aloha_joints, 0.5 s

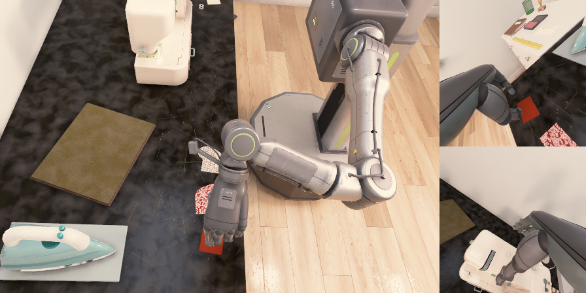R joints 118 -3 39 10 -113 35, 696 140 438, 0 0 -100, 100 0 0, 114, tips 18 -13 147, 25 124 148, 5 125 149, -15 125 145, -33 123 122. L joints 20 83 95 -133 107 -101, 517 766 89, 0 1 -100, -18 -98 -1, 23, tips 18 -27 148, 18 -84 149, 7 -52 88, -12 -48 79, -26 -47 71. Torso joints 460. Camera 575 1075 874, -8 -57 -82, -100 0 9
[0.356, 1.454, 1.663, -2.325, 1.862, -1.763, 0.20, 0.018, -0.027, 0.148, 0.018, -0.084, 0.149, 0.007, -0.052, 0.088, -0.012, -0.048, 0.079, -0.026, -0.047, 0.071, 2.051, -0.050, 0.675, 0.175, -1.981, 0.604, 1.00, 0.018, -0.013, 0.147, 0.025, 0.124, 0.148, 0.005, 0.125, 0.149, -0.015, 0.125, 0.145, -0.033, 0.123, 0.122, 0.460]

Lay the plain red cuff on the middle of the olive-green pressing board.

[0.323, 1.434, 1.666, -2.344, 1.834, -1.751, 0.20, 0.018, -0.027, 0.148, 0.018, -0.085, 0.149, 0.007, -0.052, 0.088, -0.012, -0.048, 0.079, -0.025, -0.047, 0.071, 2.052, -0.050, 0.674, 0.175, -1.980, 0.604, 1.00, 0.018, -0.013, 0.147, 0.025, 0.124, 0.148, 0.005, 0.125, 0.149, -0.015, 0.125, 0.145, -0.033, 0.123, 0.122, 0.460]
